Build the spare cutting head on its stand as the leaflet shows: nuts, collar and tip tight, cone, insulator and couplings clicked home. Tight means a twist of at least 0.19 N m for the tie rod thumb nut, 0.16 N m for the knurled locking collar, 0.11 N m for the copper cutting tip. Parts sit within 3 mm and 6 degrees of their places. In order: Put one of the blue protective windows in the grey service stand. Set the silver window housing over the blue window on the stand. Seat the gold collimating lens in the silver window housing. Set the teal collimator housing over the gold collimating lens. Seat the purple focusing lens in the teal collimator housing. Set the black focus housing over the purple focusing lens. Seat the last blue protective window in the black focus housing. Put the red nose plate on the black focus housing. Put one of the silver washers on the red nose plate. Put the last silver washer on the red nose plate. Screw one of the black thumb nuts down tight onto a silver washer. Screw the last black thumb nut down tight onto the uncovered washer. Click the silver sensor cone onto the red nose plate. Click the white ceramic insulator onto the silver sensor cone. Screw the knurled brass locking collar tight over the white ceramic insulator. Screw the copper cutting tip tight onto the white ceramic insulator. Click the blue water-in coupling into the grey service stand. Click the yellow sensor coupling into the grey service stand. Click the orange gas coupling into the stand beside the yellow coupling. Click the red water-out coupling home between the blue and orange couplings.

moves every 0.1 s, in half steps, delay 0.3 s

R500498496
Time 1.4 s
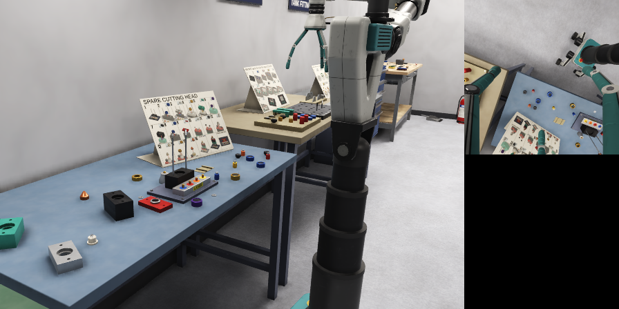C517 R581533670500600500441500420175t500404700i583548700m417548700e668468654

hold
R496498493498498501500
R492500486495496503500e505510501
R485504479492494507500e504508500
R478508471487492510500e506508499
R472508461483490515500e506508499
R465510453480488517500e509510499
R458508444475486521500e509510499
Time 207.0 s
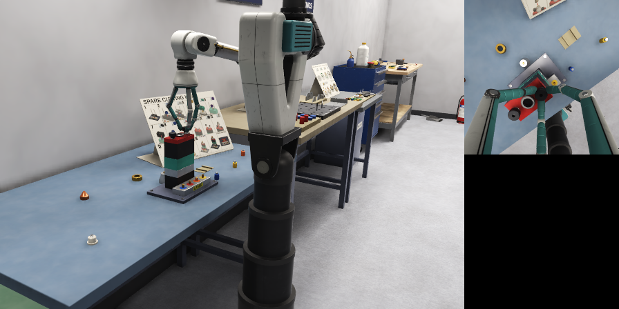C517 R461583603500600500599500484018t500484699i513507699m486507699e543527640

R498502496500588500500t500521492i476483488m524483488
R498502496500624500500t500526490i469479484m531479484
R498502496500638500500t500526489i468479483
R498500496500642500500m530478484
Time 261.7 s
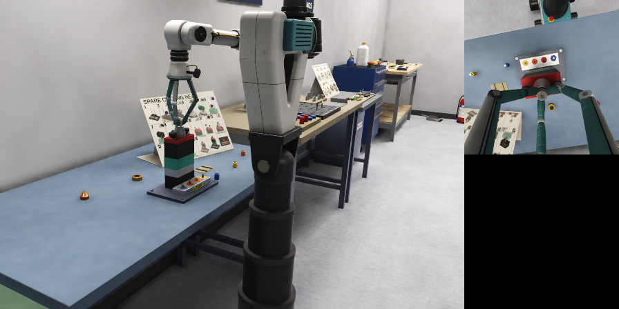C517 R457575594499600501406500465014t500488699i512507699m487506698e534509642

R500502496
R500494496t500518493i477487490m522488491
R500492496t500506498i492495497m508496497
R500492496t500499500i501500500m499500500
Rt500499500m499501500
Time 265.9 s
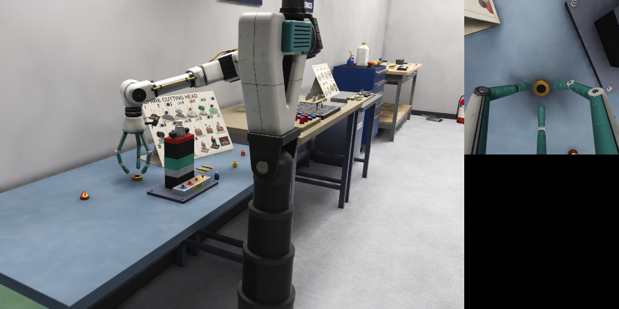C517 R413626613500600500502500400052t500467699i528516699m472516699e501530627

R502538499
R499524498
hold
hold
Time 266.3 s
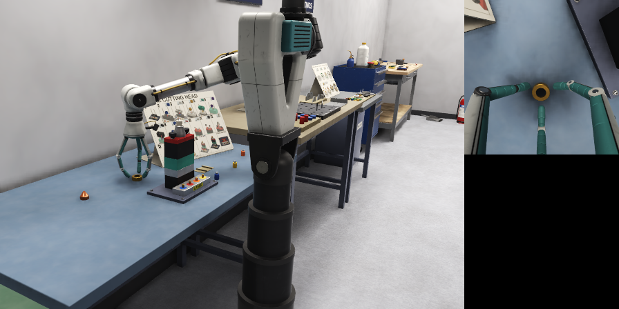C517 R414632613501600500501500400052t500467699i528516699m472516699e501533626

Rt500502500i498498500m502499500
Rt500504500i496497500m504498500
hold
Rt500504500i496498500m504498500
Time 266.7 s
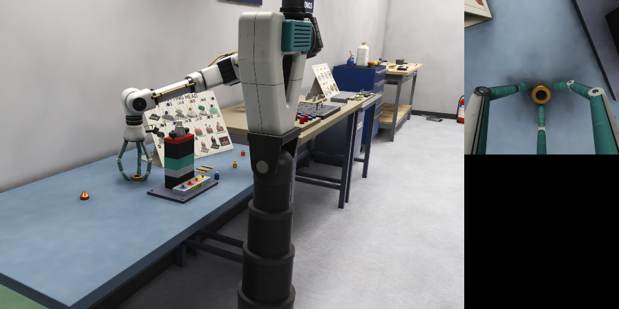C517 R414634613500600500502500400052t500467699i528516699m472516699e501533625

Rt500504500i496498500m504498500
Rt500504500i496498500m504498500
Rt500504500i496498500m504498500
Rt500504500i496498500m504498500
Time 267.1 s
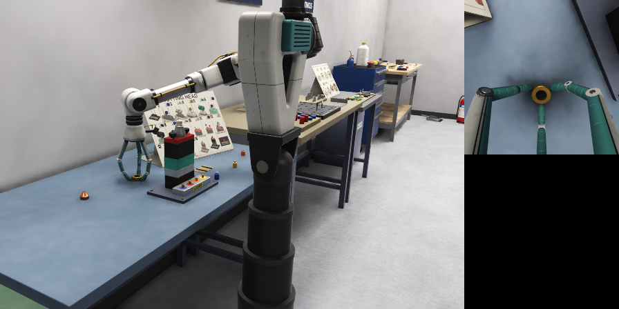C517 R414634613500600500501500400041t500472699i523513699m477514699e501533625

Rt500502499i497498499m503498499
R501498497t500506498i490494497m509494497
Rt500512496i484491494m515491494
Rt500513496i483490494m517490494
hold
Rt500512497
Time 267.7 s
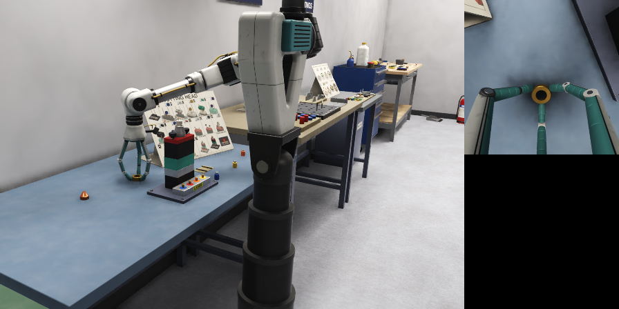C517 R414634613500600500501500400035t500476699i520511699m480512699e501533625

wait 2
R503476497501494502500
R507452495501488502500
R516426491501476502500
R525412487500466500500
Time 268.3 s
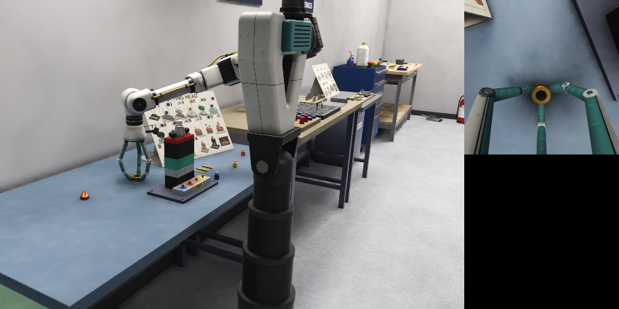C517 R414634613500600500501500400032t500477698i519511699m480511699e501533625

R530404485502458499500
R535402481501454497500
R537402480499452498500e531448528
R541404478499452498500e533446527
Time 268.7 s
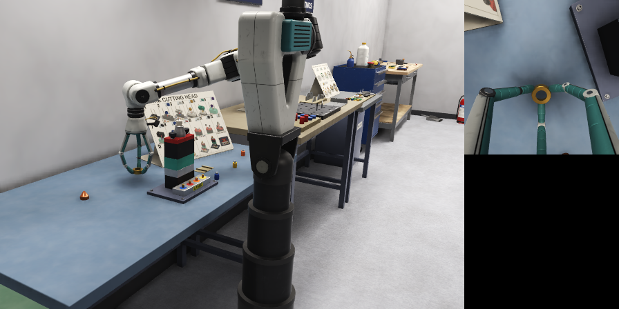C517 R416625612499600500512500401032t500477698i519511699m480511699e504529628

R543404479499452498500
R545404479500452500500
R545404479500452500500m517492494
R544406477500452500500
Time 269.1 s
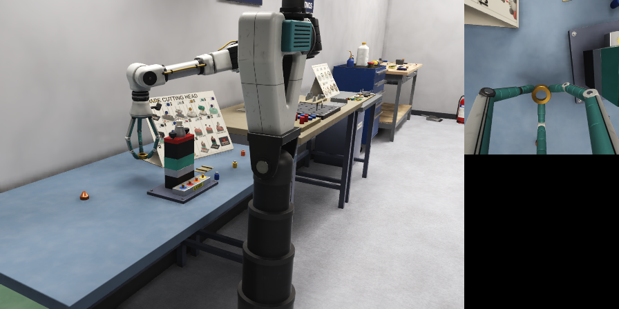C517 R421609610500600500538500407032t500477698i519511699m480511699e509521633

R545406479501452497500
R544406477501452497500
R546408476499454498500
R551410476499454498500
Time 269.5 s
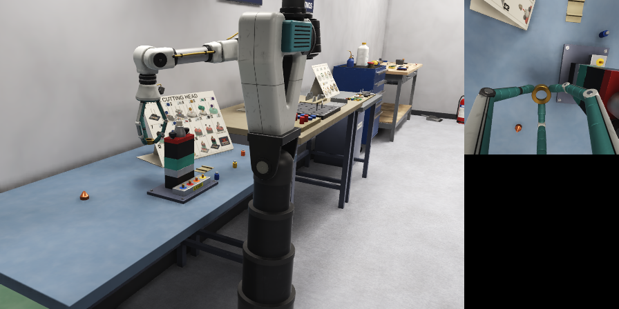C517 R429594607499600500561501421032t500477698i519511699m480512699e515514637

R553410475499452498500e538458512
R556414474499452498500e542458512
R561422470499452498500
R568436467499454498500
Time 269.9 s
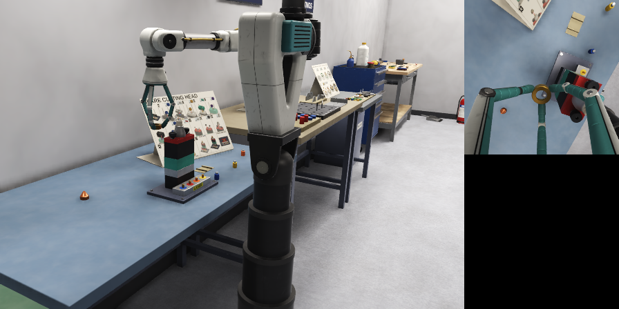C517 R436580603499600500580501439032t500477698i519511699m481512699e521507639

R574462464501456497500
R573488467500460500500
R558512473500468500500
R540526481499478498500
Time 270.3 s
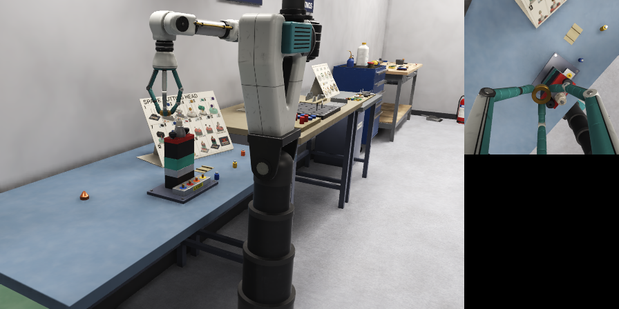C517 R445567599500600500593500463032t500477698i519511699m481512699e527501640

R521522487
R508512492
hold
hold
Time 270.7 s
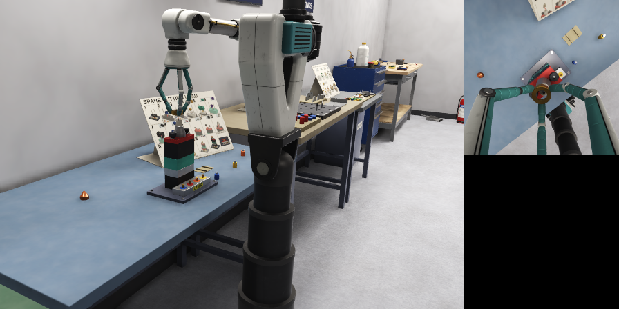C517 R455567595499600500598501481032t500477698i519511699m481512699e534502642

hold
R501500497
R500504496
R502510495
R502512495
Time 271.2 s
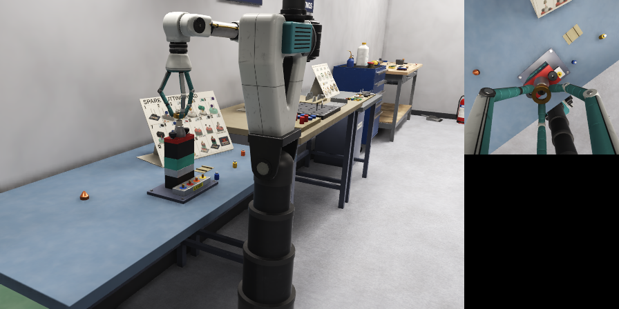C517 R456569594500600500599500483032t500477698i519511699m481512699e534503642

R501512497
R501512497
R501512497t500511498i483489494m516491495
R501514497
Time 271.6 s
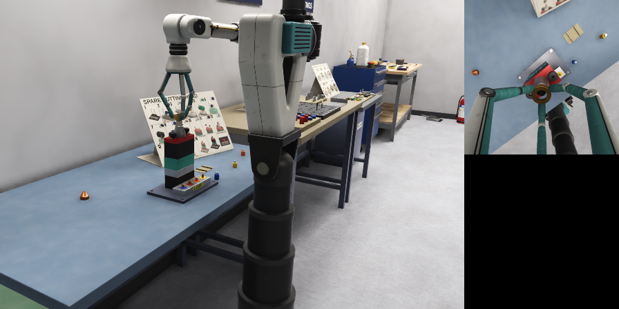C517 R457571594500600500599500483032t500477698i519511699m481512699e534503642

R501514497
R501514497
R501512497
R500512496
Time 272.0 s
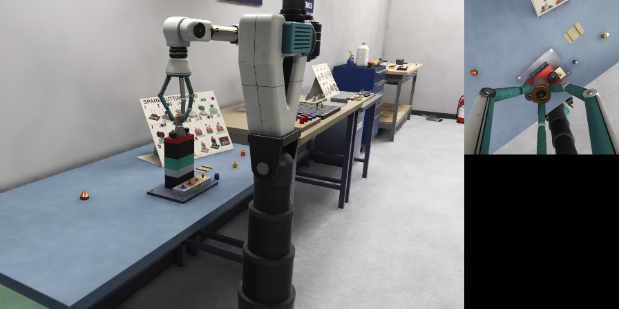C517 R456573594500600500599500483032t500477699i519511699m481511699e534505642

R500512496
R500512496
R501508497
hold
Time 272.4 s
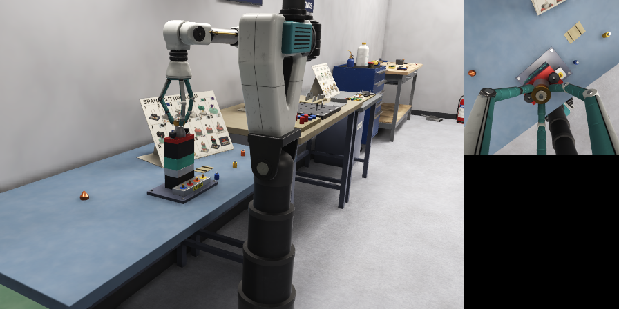C517 R457576594500600500599500483032t500477699i519510699m480511699e534506642

R501498497
hold
hold
hold
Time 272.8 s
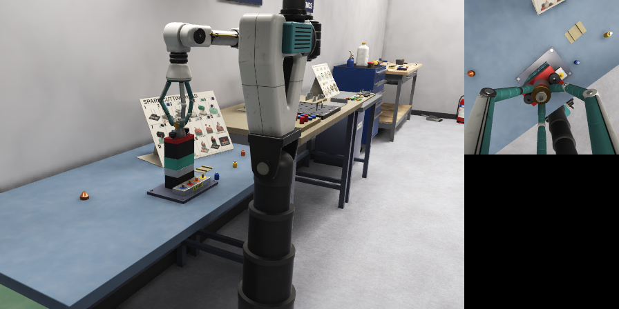C517 R457577594500600500599500483032t500477699i519511699m480512699e534507642

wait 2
R501498497500542500500t500514495i480489492m519489493
R501498497501586502500t500519493i474485489m525486490
R500498496501620502500t500520494i473486489m526484490
R500498496500634500500e504500500
R500498496500638500500i473487489m525482489
R500498496500640500500t500519494
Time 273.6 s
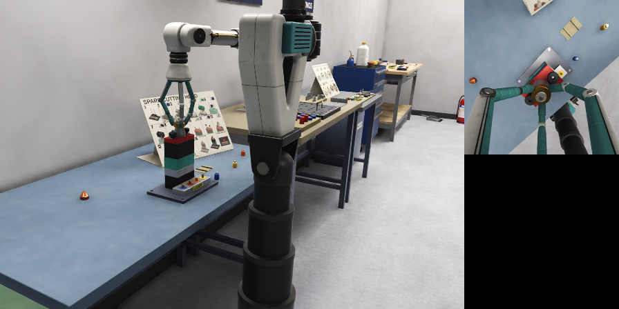C517 R457577594500600500594500466032t500477698i519510699m481512699e534507642

R500498496500640500500i472487489
R500498496500640500500e504500500
R498498496500640500500
R498498496500640500500
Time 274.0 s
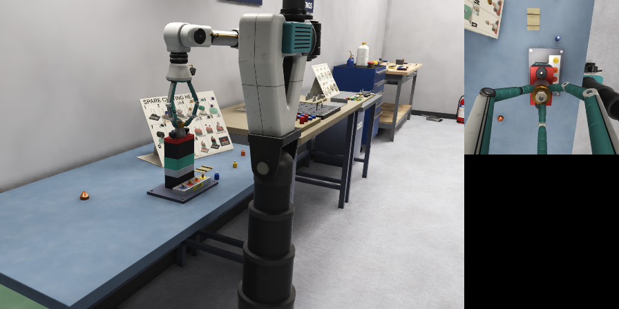C517 R457577594500600500545500411031t500478698i519509699m481513699e534507642

R498498496501640502500
R498498496501640502500i472488489m525481489e507498501
R499498498500640500500
R499498498500640500500
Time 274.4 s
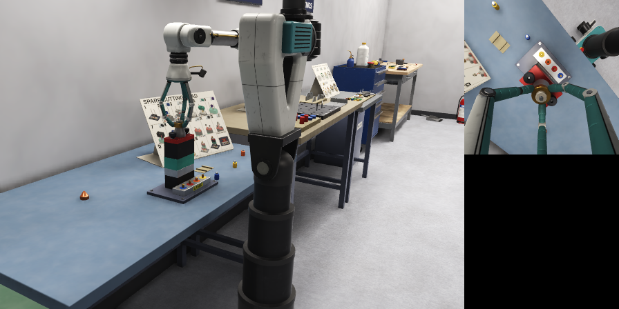C517 R457577594500600500470500405031t500477698i519510699m481512699e534507642

R499498498500640500500
R499498498500640500500
R499498498500640500500i472489489e504498500
R500498500500640500500
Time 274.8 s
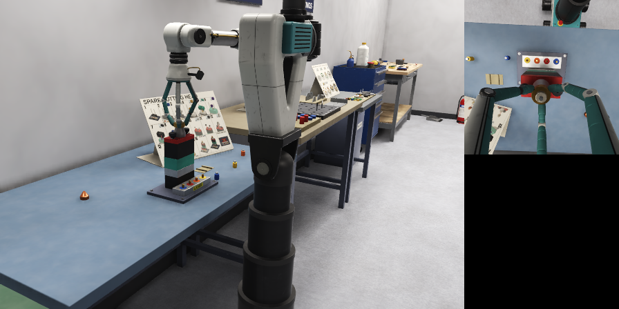C517 R456577594500600500411500454031t500477698i519510698m481512699e534507642

R500498500501640502500
R502498499501640502500
R502498499501640502500e506500499
R502498499500640500500
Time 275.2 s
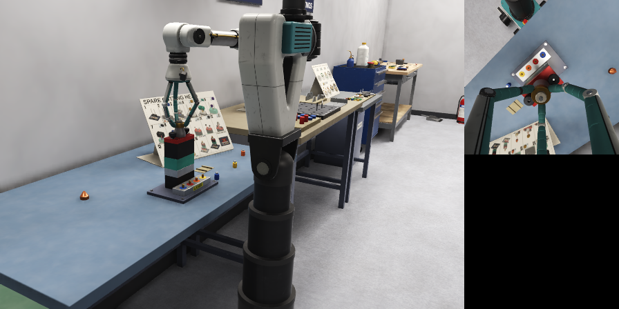C517 R456577594500600500404500529031t500477698i518510698m480512699e534507642

R502498499498640501500
R504498498498642501500
R504498498500642500500i474487490m525481489e507498501
R503498497500634500500t500515496i480490493m519485493
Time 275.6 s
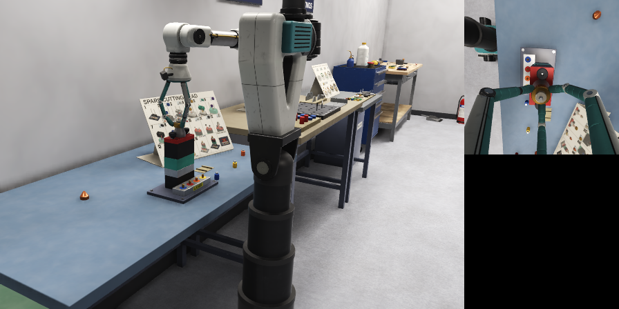C517 R456577594500600500452500588031t500477698i517511698m480512699e534507642

R503498497500596500500t500505499i493497498m507495498
R503498497500548500500t500499500i500501500m499500500
R503498497500480500500t500499500i501501500m499501500
R500498496500424500500t500498500i501501500m498501500
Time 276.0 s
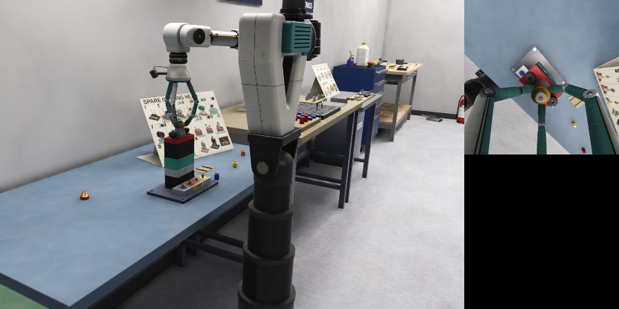C517 R456577594500600500528500596032t500477698i517511698m480512699e534507642

R500498496500386500500t500498500i501501500m498501500
R500498496500370500500t500496500i503501500m497502500e502496499
R501498497502364499500t500498500
R501496497502362499500i504502500m498501500
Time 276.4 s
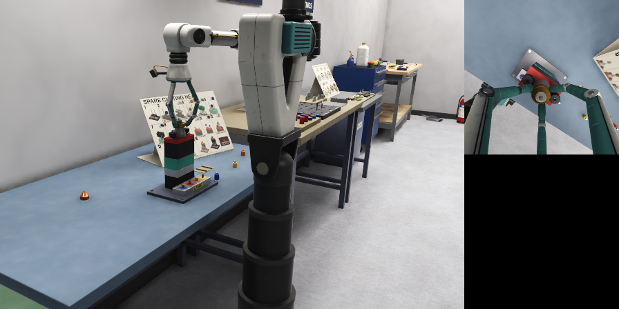C517 R456577594500600500525500597037t500475699i520513699m478513699e534508642

R500496496500362500500t500499500i503501500m498501500
R500498496500362500500i503501500
R501498497500362500500t500498501e510498502
R501498497500362500500
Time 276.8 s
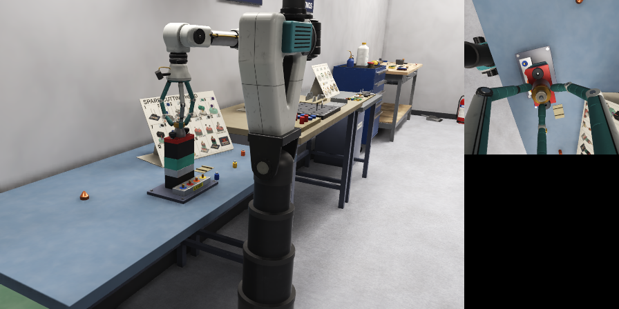C517 R456577594500600500461500592043t500472699i523514699m476515699e534507642

R501496497500362500500m499500500
R500496496500362500500i501500500
R501496497500362500500e504498498
R501498497502362499500
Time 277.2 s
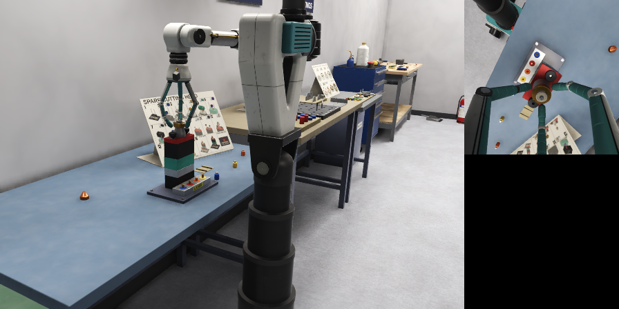C517 R456577594500600500408500539047t500470699i526515699m474515699e534507642

R501498497502362499500
R500500496502362499500
R500498496500362500500e504500500
R500496496500362500500
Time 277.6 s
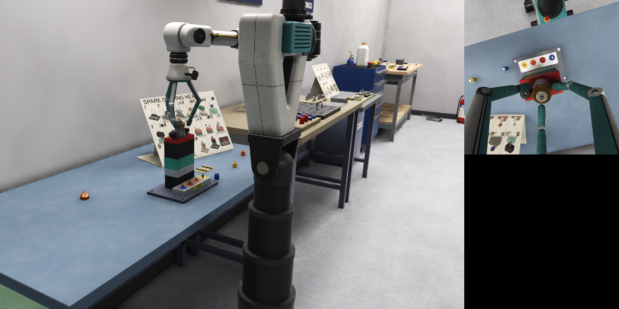C517 R456577594500600500407500464048t500470700i526515699m474515699e534507642

R501496497500362500500
R501496497500362500500e510496502
R501498497500362500500
R501498497502362499500
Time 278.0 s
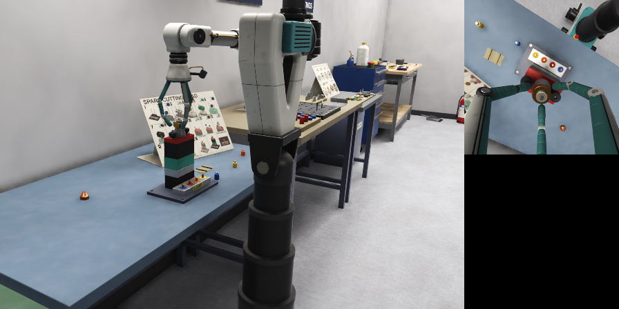C517 R456577594500600500458500409048t500470700i526515699m474515699e534507642

R501498497502362499500
R500498496502362499500t500503500i498499501m502499501e502498499
R500498496500362500500t500505500i496498501m503498501
R500496496500368500500t500505500i496498500m504498500
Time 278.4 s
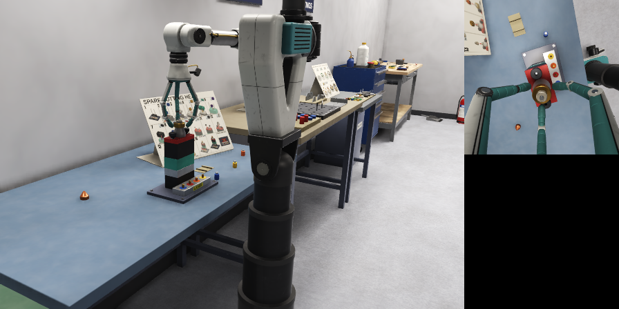C517 R456577594500600500533500406048t500470700i526515699m474515699e534507642

R501498497500404500500t500505500i495497500m505497500
R501498497500446500500t500505500i495497500m505497500
R501498497t500505500m504497500
R501498497500492500500t500500499i499499500m501499500
